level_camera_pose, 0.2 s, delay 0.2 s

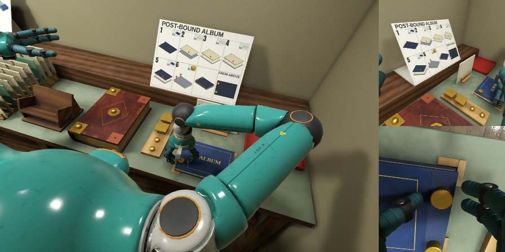R 15 636 429, 1 100 0, -99 1 10, 43, tips 0 -30 145, 12 30 146, -12 30 146. L -396 292 597, 92 7 39, 39 -3 -92, 126, tips 0 75 145, 12 -74 147, -12 -74 147. Base. Camera 676, 5 72 69, 100 -7 0
R504659357501600500401501510043t500500500i500500500m500500500 L401573399592507539539497408126t500500500i500500500m500500500 B500500500

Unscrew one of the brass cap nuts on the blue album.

R504659357500600500400500510036t500503501i500496500m500496500
